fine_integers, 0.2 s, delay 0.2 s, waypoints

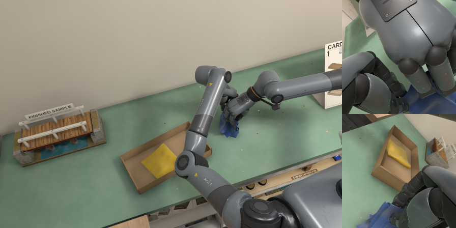R 522 8 105, 11 7 -99, 9 99 8, 1, tips 16 37 123, 24 54 125, 6 56 124, -13 53 122. L 599 2 106, -3 8 -100, 9 99 8, 0, tips 16 -35 125, 24 -50 125, 6 -51 126, -13 -48 121. Camera -50 464 1027, 60 -19 -77, -38 -92 -7
52239,827,10492,1410,30283,1094,91,1636,3730,12284,2407,5378,12505,560,5563,12426,-1304,5252,12204,59933,183,10628,-1358,-31065,-1241,0,1573,-3520,12476,2375,-5032,12489,560,-5147,12557,-1264,-4797,12111

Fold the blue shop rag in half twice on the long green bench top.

52082,-2517,9073,1460,30192,2229,0,1840,5145,11775,2311,4508,12063,560,5246,12296,-1308,4908,12056,59622,-3165,9100,-1317,-31032,-2438,0,1907,-5613,11790,2276,-3937,12079,560,-4395,12166,-1309,-4788,12113
